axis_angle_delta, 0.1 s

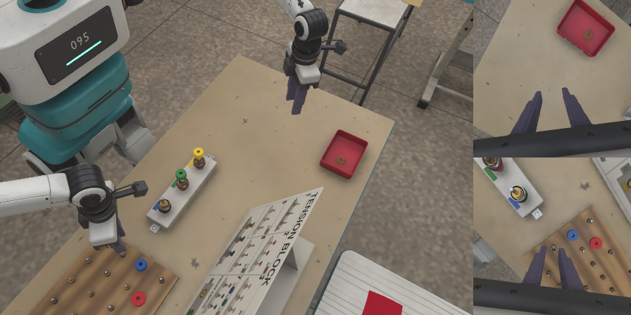R 410 -231 76, 0 0 -100, 75 -66 0, 26. L 534 338 130, 0 0 -100, 73 -68 0, 44. Base. Camera 801 -361 915, -30 48 -83, 82 58 3

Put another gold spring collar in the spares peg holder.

right position: 0.1 3.0 1.9; gripper: 3.1
left position: 0.0 0.0 0.0
base: 0.0 0.0 0.0
